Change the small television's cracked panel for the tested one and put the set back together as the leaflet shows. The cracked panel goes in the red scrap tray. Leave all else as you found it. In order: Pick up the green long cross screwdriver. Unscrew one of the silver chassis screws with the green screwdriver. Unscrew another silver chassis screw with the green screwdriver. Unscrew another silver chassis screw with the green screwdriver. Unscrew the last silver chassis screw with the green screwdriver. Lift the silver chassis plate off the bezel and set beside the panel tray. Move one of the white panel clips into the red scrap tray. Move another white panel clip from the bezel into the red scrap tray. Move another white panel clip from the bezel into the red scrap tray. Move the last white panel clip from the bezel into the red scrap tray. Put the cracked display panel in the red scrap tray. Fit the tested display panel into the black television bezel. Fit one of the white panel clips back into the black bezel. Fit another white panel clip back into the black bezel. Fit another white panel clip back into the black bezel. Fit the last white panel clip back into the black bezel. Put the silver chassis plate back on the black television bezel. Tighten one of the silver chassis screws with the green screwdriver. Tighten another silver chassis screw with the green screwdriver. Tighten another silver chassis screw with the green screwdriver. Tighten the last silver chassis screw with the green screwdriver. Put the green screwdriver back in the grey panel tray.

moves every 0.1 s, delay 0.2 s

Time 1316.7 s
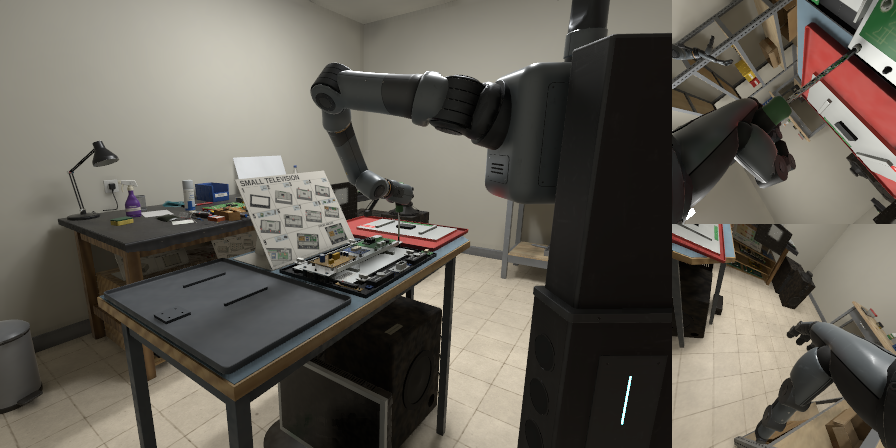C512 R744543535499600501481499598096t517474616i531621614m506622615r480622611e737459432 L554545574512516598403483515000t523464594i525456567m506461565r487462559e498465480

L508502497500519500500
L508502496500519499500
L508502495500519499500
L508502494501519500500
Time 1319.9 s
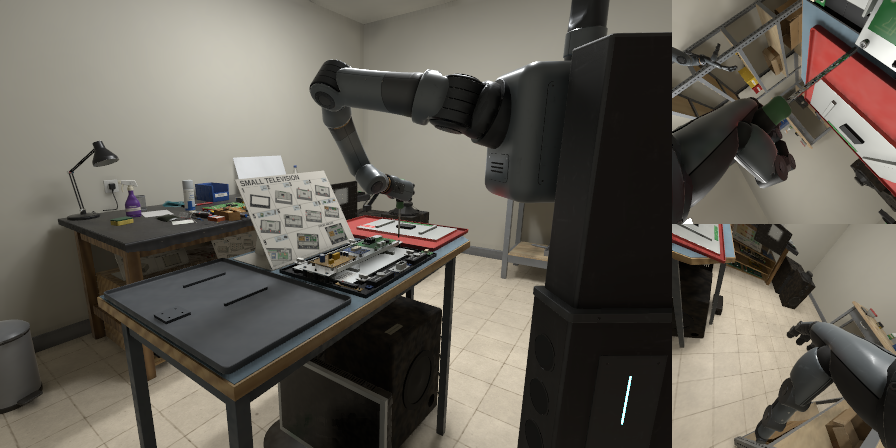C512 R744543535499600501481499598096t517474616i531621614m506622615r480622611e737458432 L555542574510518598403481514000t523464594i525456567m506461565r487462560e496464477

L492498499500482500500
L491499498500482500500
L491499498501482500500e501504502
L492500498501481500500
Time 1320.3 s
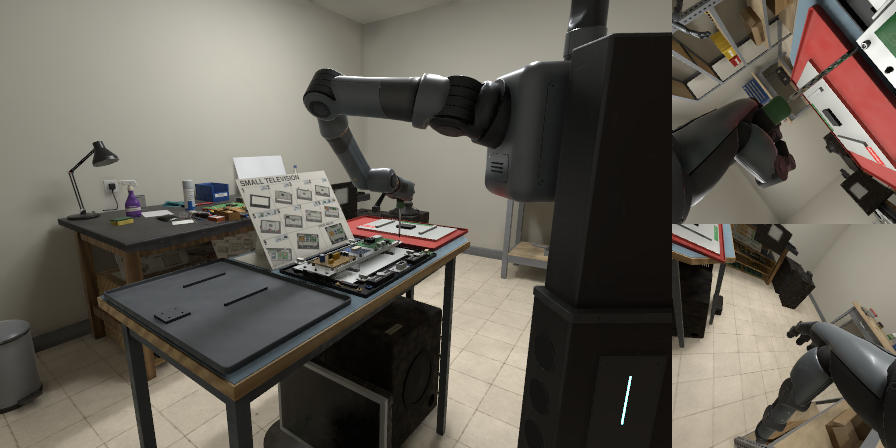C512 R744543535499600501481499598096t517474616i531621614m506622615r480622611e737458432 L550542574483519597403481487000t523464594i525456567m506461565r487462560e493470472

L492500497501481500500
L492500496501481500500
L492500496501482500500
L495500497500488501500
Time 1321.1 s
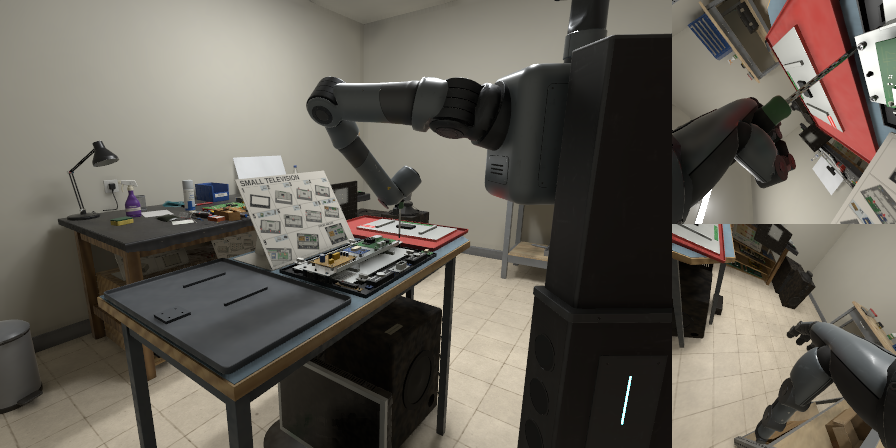C512 R744543536499600501481499598096t517474616i531621614m506622615r480622611e737459432 L542542571443519580418480446000t523464594i525456567m506461565r487462560e495473477

L494500497501484499500
L494500494500482500500
L494500493499481501500e508504516
L495500492499481500500e511505518
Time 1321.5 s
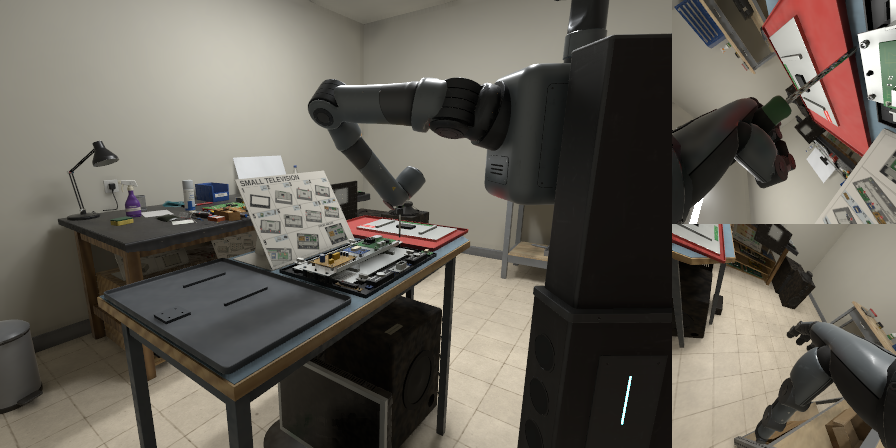C512 R744543535499600501481499598096t517474616i531621614m506622615r480622611e737459432 L541542570434518573425482437000t523464594i525456567m506461565r487462560e496474479

L496500493500481500500e511507518
L495501493500481500500e512509517
L495500494500481500500
L495499493501481500500
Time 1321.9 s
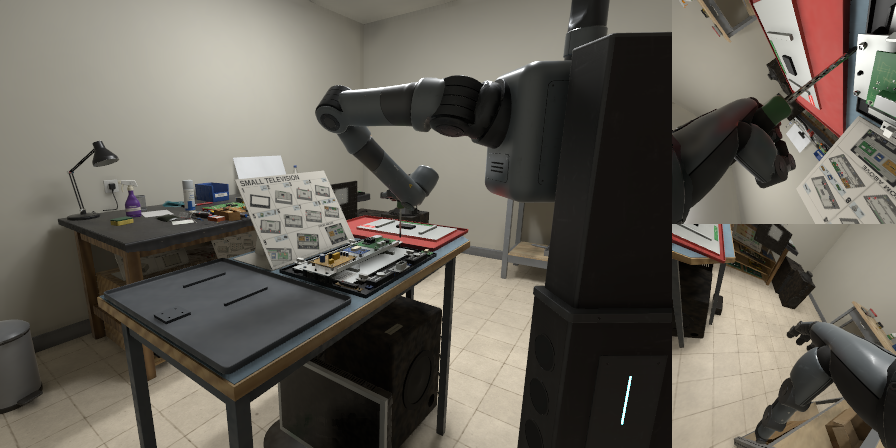C512 R744543535499600501481499598096t517474616i531621614m506622615r480622611e737458432 L538542566417519552445481419000t523464594i525456567m506461565r487462560e500477486

L496500492500481500500
L497500491500481500500
L497500491500481500500
L498500491500481500500
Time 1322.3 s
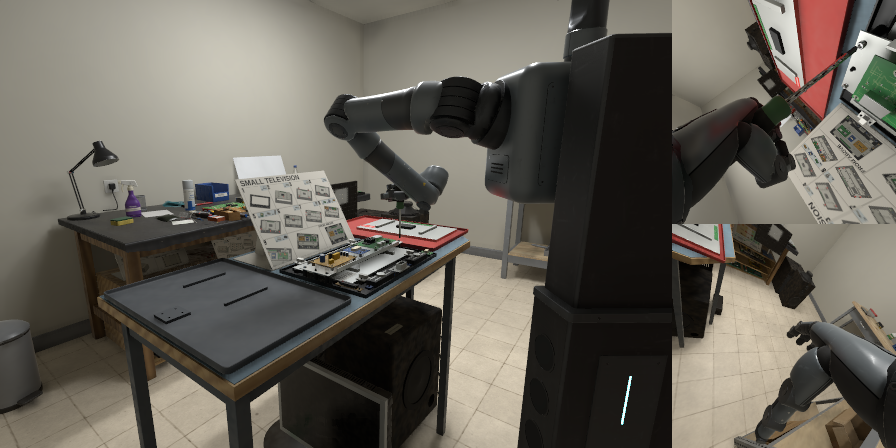C512 R744543536499600501481499598096t517474616i531621614m506622615r480622611e737458432 L535542562406519527470481407000t523464594i525456567m506461565r487462560e505481492

L499499491500481500500
L501500491500482500500e516503514
L502501492500482500500e526479523
L502499492500481500500e533462525
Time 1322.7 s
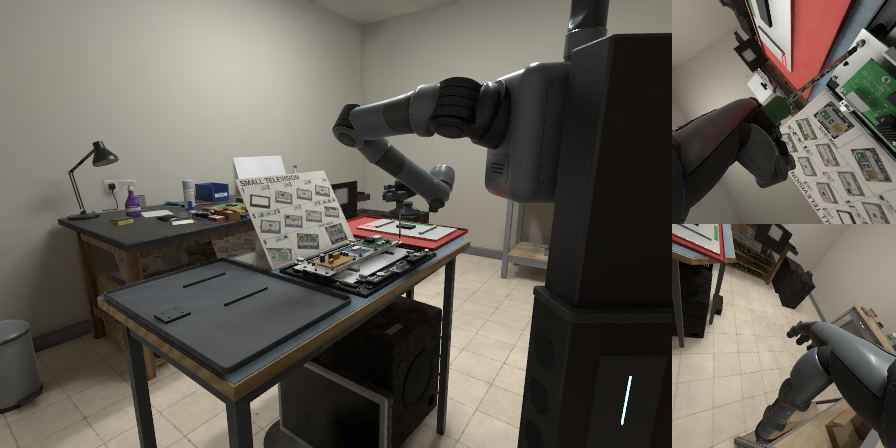C512 R744543535499600501481499598096t517474616i531621614m506622615r480622611e737458432 L534542557402519499497481402000t523464594i525456567m506461565r487462560e510486497

L502497492500481500500e536463522
L502498491501481500500e532472516
L502499491501481500500e528481512
L502500493500481499500e525486510
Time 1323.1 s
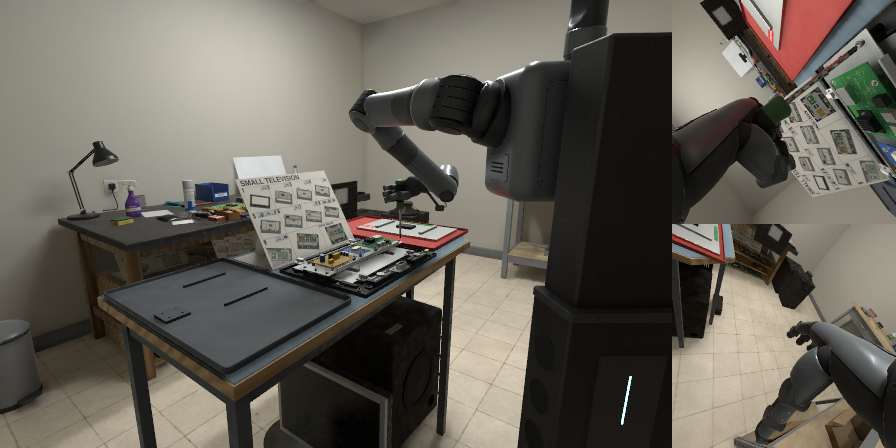C512 R744543536499600501481499598096t517474616i531621614m506622615r480622611e737458432 L535543552406518472524481405000t523464594i525456567m506461565r487462560e523475507

L502501494500482499500e523490508
L503501494500484499500e519493506
L504500495500487499500e514495504
L503499496501491500500e510496503
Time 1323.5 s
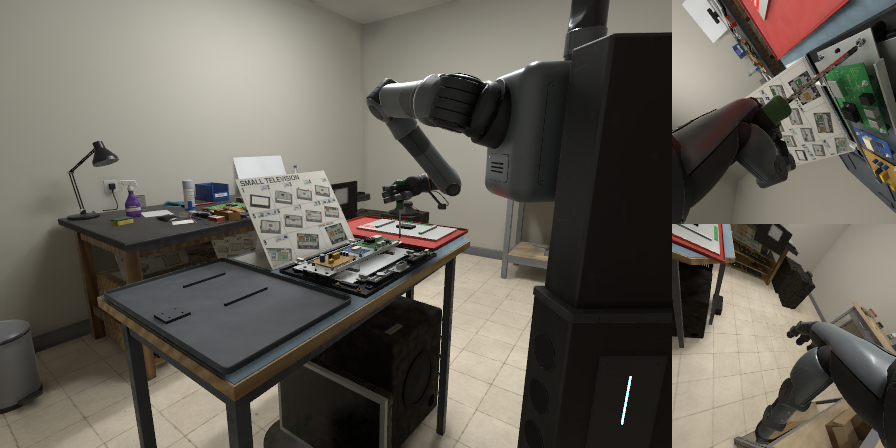C512 R744543535499600501481499598096t517474616i531621614m506622615r480622611e737458432 L536543547417518447550481415000t523464594i525456567m506461565r487462560e535468511

L501500496501493500500e507498502
L500500498500496499500
hold
hold
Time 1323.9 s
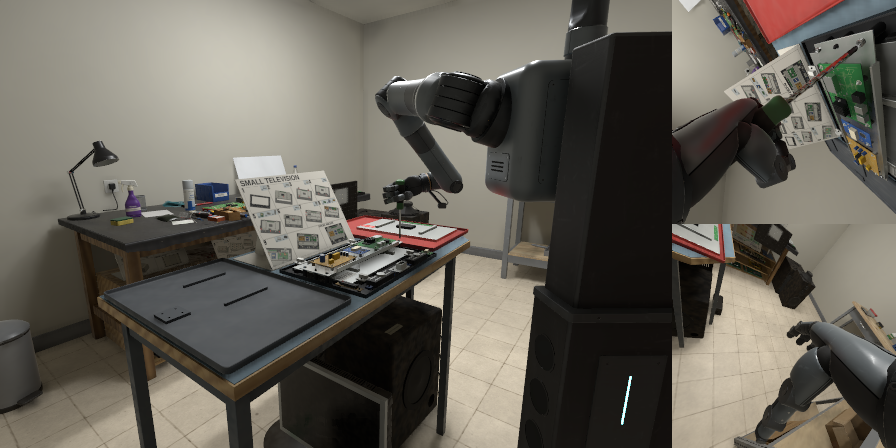C512 R744543536499600501481499598096t517474616i531621614m506622615r480622611e737458432 L538543545426518435562482424000t523464594i525456567m506461565r487462560e540467513

hold
L501500501501500502500
L502500502501500503500e510501503
L501500502e509499502
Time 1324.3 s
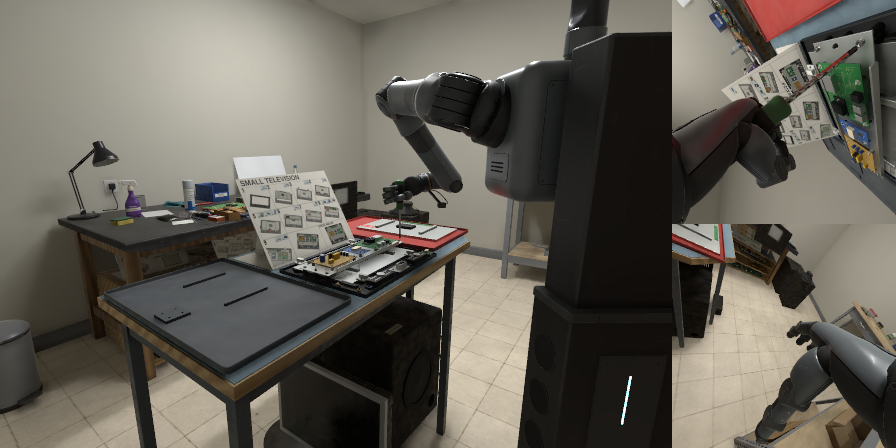C512 R744543536499600501481499598096t517474616i531621614m506622615r480622611e737458432 L538543545427518434563481425000t523465594i525456567m506461565r487462560e540467513

hold
L500500500500500500500
hold
hold
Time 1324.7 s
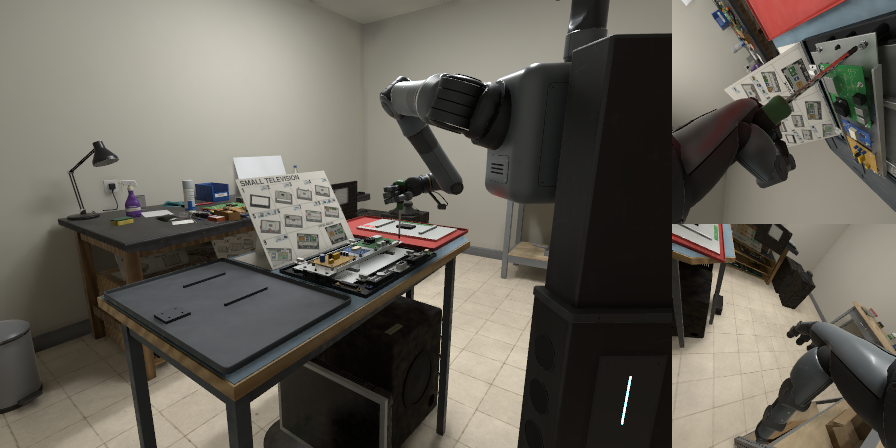C512 R744543536499600501481499598096t517474616i531621614m506622615r480622611e737459432 L539543545427517434564483425000t523465594i525456567m506461565r487462560e542467514

L499502499
L499503499e505498501
L499503499e507496501
L500502500e508497502
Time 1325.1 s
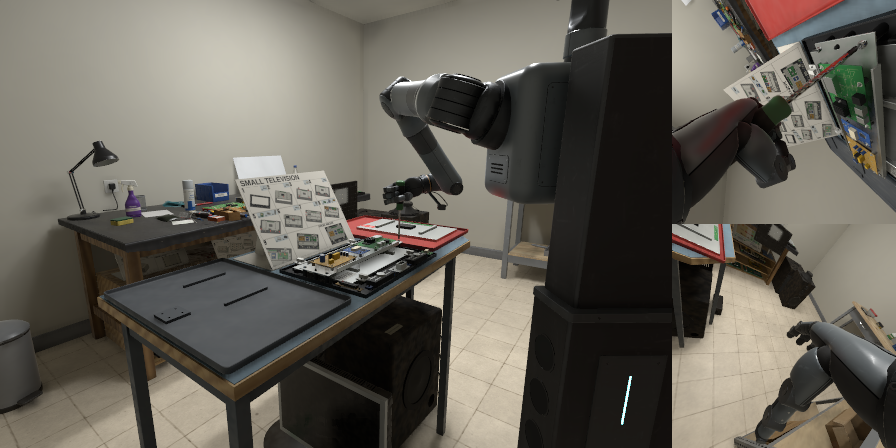C512 R744543536499600501481499598096t517474616i531621614m506622615r480622611e737459432 L538544545427516434564483425000t523465594i525456567m506461565r487462560e543467514

L500502500e505499501
L500502500
L500502500
hold
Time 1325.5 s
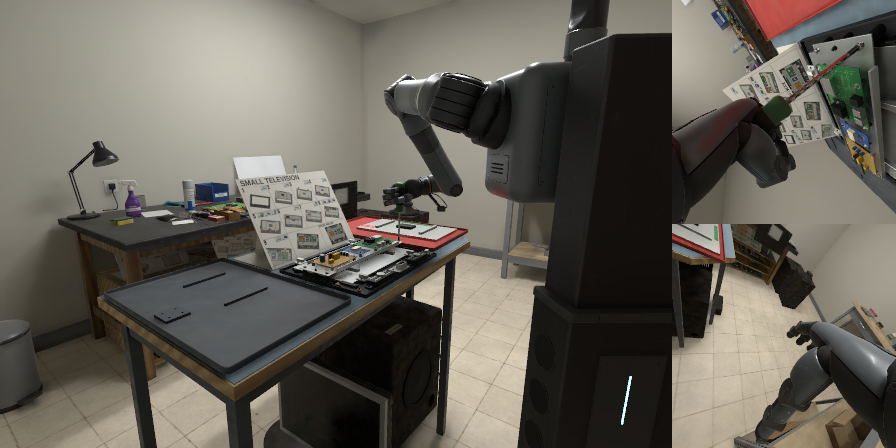C512 R744543535499600501481499598096t517474616i531621614m506622615r480622611e737459432 L538545545427516434564483425000t523465594i525456567m506461565r487462560e545466514

hold
L500502500
L500502500500501500500
L500502501500503500500
L499502502500505501500
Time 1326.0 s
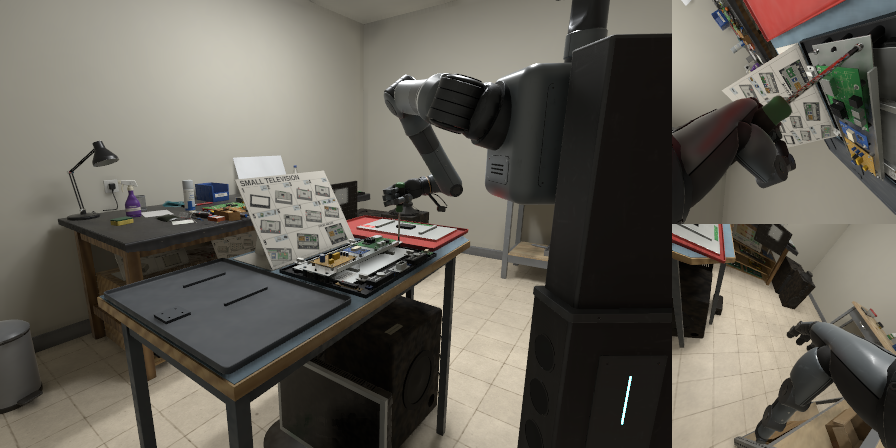C512 R744543535499600501481499598096t517474616i531621614m506622615r480622611e737459432 L538545545427517434563483425000t523465594i525456567m506461565r487462560e545466514

L497502503499507501500
L496502504499509500500
L497502504499510500500
L497502505500512501500
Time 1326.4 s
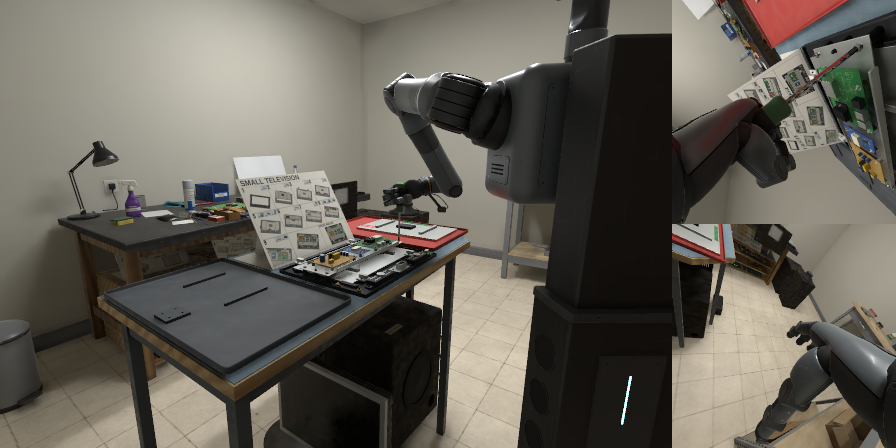C512 R744543535499600501481499598096t517474616i531621614m506622615r480622611e737459432 L537545546421517441557483419000t523465594i525456567m506461565r487462560e545465514

L496502506500515501500
L496502507499517501500
L497501508499519501500e499489498
L497502508500519501500e499489497
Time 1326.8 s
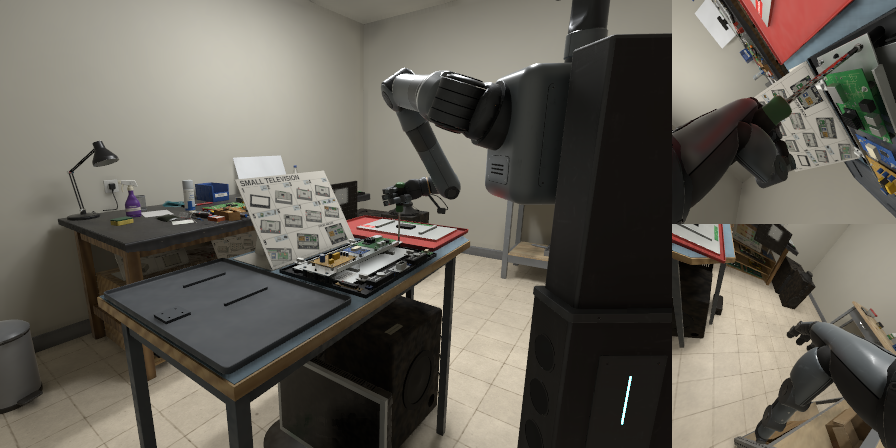C512 R744543535499600501481499598096t517474616i531621614m506622615r480622611e737459432 L535545549411518458540484410000t523465594i525456567m506461565r487462559e543462513

L498502509500519501500
L500502508499519500500e490496496
L500501508499519501500m500498500r500501500e481501495
L500501509500520501500m500496499e474505493
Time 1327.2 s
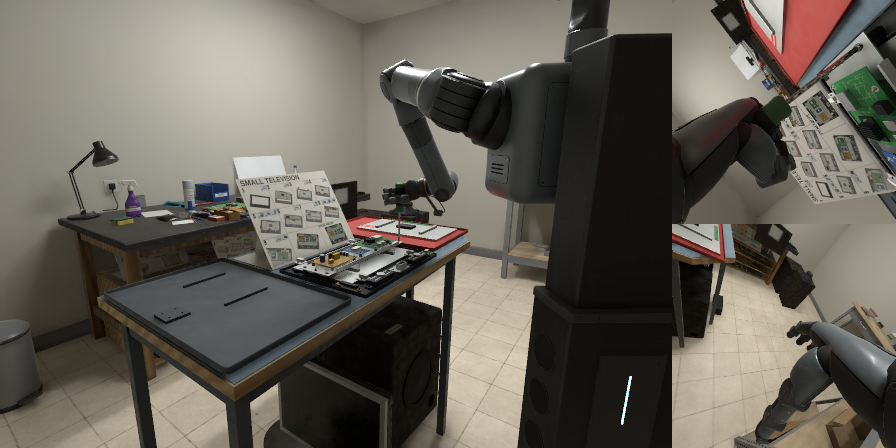C512 R744543535499600501481499598096t517474616i531621614m506622615r480622611e737459432 L534545554403517484513484402000t523465594i525456567m506461565r487462559e541457511

L500501509500520500500e471507491
L501500509500519500500m500496498r500501499e471508489
L502500509500519501500m500497496r500500499e472509488
L503501509500519501500m500498495r500500498e472509486
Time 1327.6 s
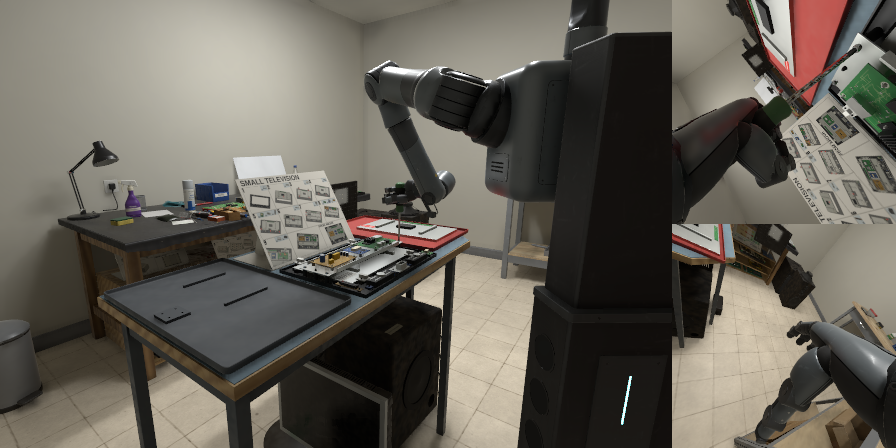C512 R744543535499600501481499598096t517474616i531621614m506622615r480622611e737458432 L534545559402517513485483403000t523465594i525456567m506459566r487463560e531458508

L503501508501519500500e472508485
L503501507501519500500e472508482
L504501508500519500500m500501497r500499500e473509481
L505501507500519500500m500502496e473509479
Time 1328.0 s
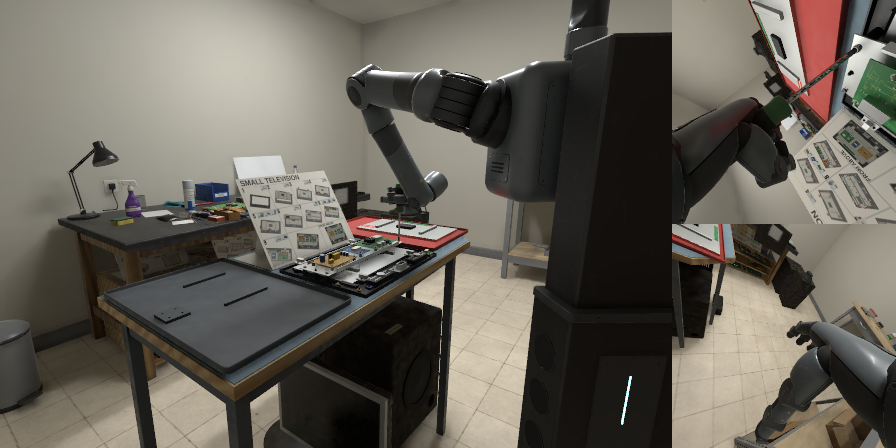C512 R744543535499600501481499598096t517474616i531621614m506622615r480622611e737458432 L536545564410517539458483411000t523465594i525456567m506459566r487463560e519462502

L506501507501519500500m500502494r500498500e475509479
L507501507500520500500m500502493e476509477
L506501507500520500500m500500493r500497499e478509477
L505502505501518500500m500499492e481508479
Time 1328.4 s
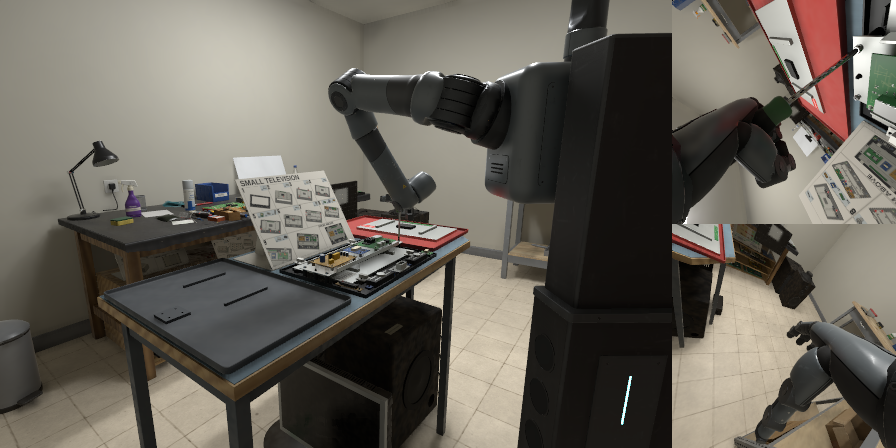C512 R744543535499600501481499598096t517474616i531621614m506622615r480622611e737459432 L539545568424516563435483426000t523465594i525457567m506460566r487463560e508465493

L503502503500511500500e489505486
hold
L500502500500501500500
hold
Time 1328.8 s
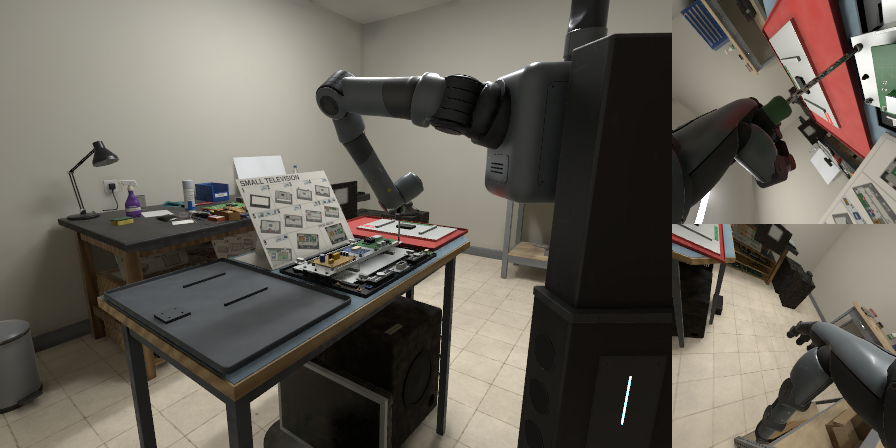C512 R744543535499600501481499598096t517474616i531621614m506622615r480622611e737458432 L541545571439516577421483441000t523465594i525456567m506461565r487463560e500468485

hold
L501502501500505500500e496503495
L504502502500511500500e491505488
L505502503500515499500e489506484
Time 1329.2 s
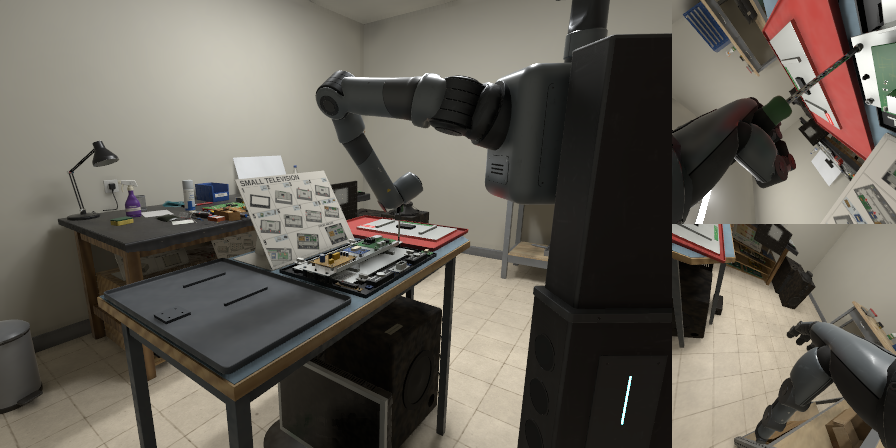C512 R744543535499600501481499598096t517474616i531621614m506622615r480622611e737459432 L542545571440516579420483443000t523465594i525456567m506461565r487462560e500468484

L506502503500518499500e490504485
L507502503500519500500
L508502503500519500500
L508501502500519500500
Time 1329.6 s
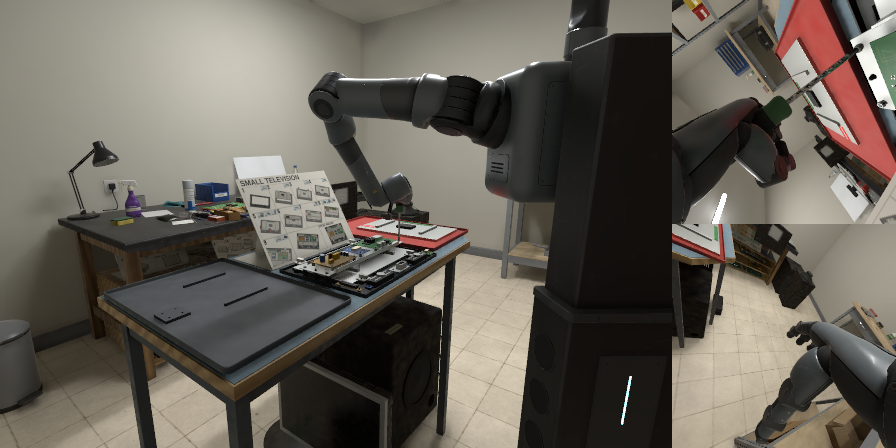C512 R744543535499600501481499598096t517474616i531621614m506622615r480622611e737458432 L545545573460516590409484463000t523465594i525456567m506461565r487462560e496470478

L509501501500519500500
L508501501500519500500
L508502502500519500500
L508502501500519500500e510489513
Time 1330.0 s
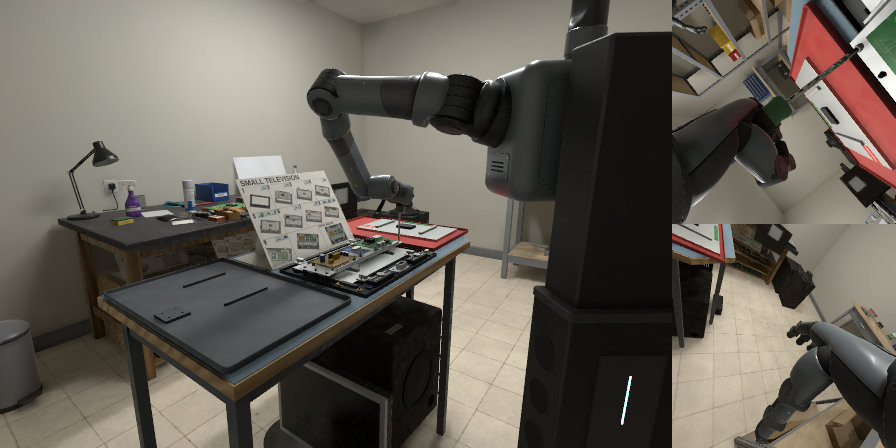C512 R744543535499600501481499598096t517474616i531621614m506622615r480622611e737458432 L550545574487516598402484490000t523465594i525456567m506461565r487462560e495468477

L508502499499519500500e510491512
L508502499499519500500e507496510
L508502499500519500500
L508501497501519500500
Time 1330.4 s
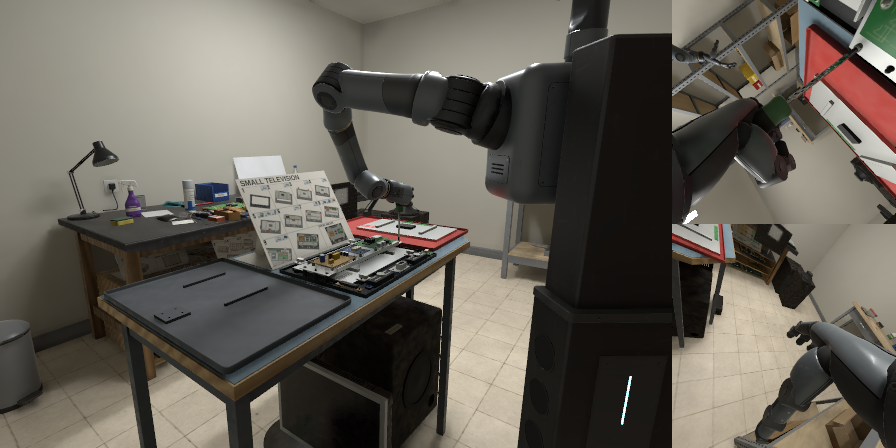C512 R744543535499600501481499598096t517474616i531621614m506622615r480622611e737459432 L555545574515516597403484518000t523465594i525456567m506461565r487462560e498465480

L509501496501519500500
L509501496500519500500
L508501496500519500500
L507501495501519499500
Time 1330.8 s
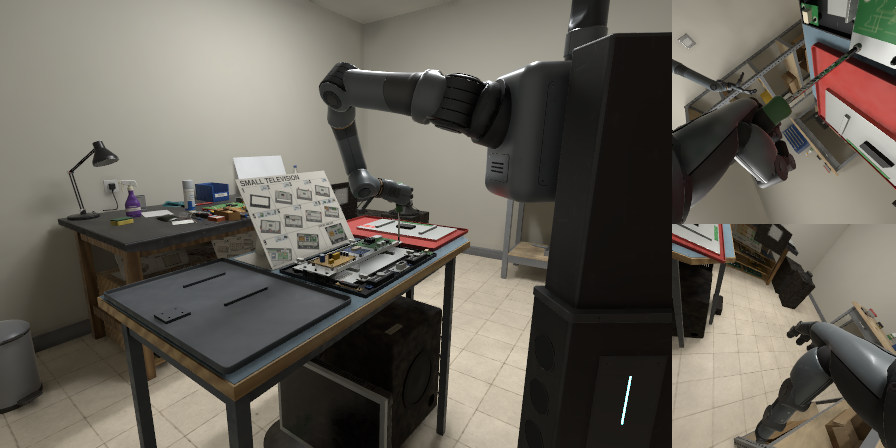C512 R744543535499600501481499598096t517474616i531621614m506622615r480622611e737458432 L560545572542516589412483545000t523465594i525456567m506461565r487462560e502463486

L507500494501519499500
L506500493500519500500
L506500493500519500500
L505500493501517499500
